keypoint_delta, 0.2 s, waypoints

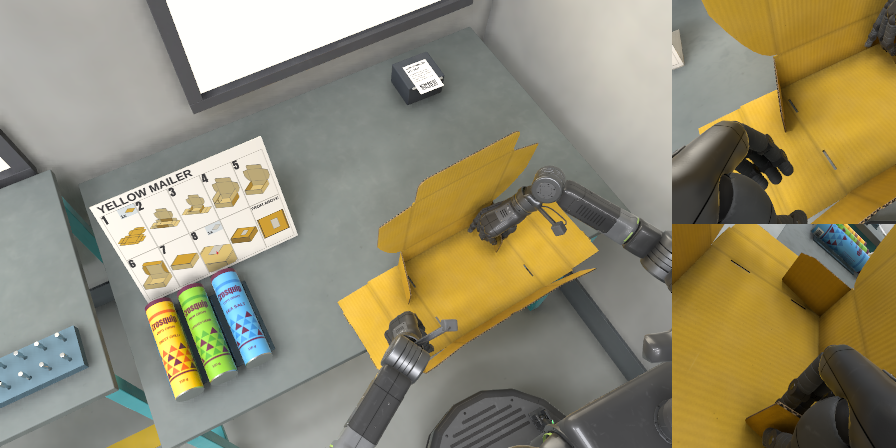R 348 1296 630, 0 100 0, -95 0 -32, 0, tips 16 27 123, 20 40 122, 5 39 120, -12 47 122, -28 88 109. L 148 1220 357, 46 89 -3, 38 -22 -90, 34, tips 15 -22 124, 21 -71 125, 4 -71 125, -12 -72 122, -28 -74 109. Base. Camera 2112, -3 88 47, 100 4 0

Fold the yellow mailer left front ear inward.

R502509500499500498499499498t494524492i498486491m500499500r500500500l500500500 L522545455495503501498502493t500500500m500499500r500500500l500500500 B500500500
